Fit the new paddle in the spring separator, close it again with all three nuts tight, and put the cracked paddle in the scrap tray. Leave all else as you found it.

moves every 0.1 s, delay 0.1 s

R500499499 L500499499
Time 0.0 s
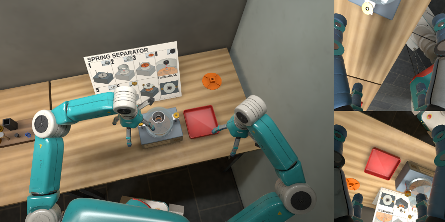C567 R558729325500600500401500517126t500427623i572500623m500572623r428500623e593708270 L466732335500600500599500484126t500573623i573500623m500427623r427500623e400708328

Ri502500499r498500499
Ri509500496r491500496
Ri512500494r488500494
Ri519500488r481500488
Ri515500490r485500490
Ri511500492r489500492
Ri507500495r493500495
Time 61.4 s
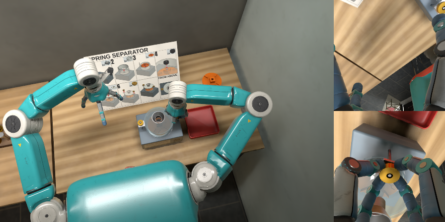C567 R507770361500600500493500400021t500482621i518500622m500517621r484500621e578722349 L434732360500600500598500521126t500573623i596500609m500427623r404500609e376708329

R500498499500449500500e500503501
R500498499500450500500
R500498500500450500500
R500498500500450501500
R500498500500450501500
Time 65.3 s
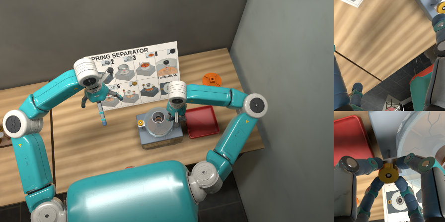C567 R507770361501600500447501585027t500479622i521500622m500519622r480500621e577729352 L434732360500600500598500521126t500573623i596500609m500427623r404500609e376709329

R500498499501553500500r501500500
R500499499501552500500
R500499499500552500500
R500498499500553500500e501492498
R500498499500553500500r502500500
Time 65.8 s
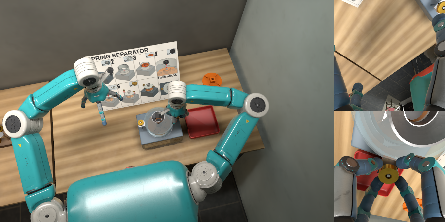C567 R507770361500600500531500595027t500479622i521500622m500520622r480500621e578727351 L434732360500600500598500521126t500573623i596500609m500427623r404500609e376709329

R501498499500553500500
R501499499500553500500
R500499499500552500500r502500499
R500499499500552500500
R500499499501553500500e501491497
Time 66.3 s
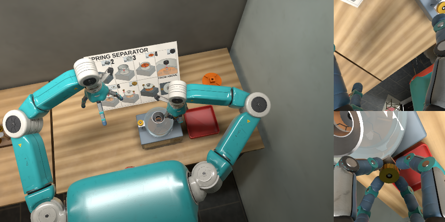C567 R507770361500600499598500518027t500479622i521500622m500520622r481500622e578724350 L434732360500600500598500521126t500573623i596500609m500427623r404500609e376709329

R500499499501553500500
R500498499500553500500
R500499499500552500500
R500498500500553500500
R500498499500553500500r499500500
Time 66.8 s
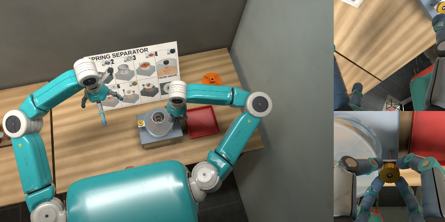C567 R507770361500600500570500429027t500479622i521500622m500520622r481500621e578720349 L434732360500600500598500521126t500573623i596500609m500427623r404500609e376709329

R500499499500552500500
R500499499500552500500e500493498
R500498499500553500500t500499500i502500500m500502500r498500501
R500498499500553500500t500498501i502500501r497500502
R500499499500553500500m500503501r497500501
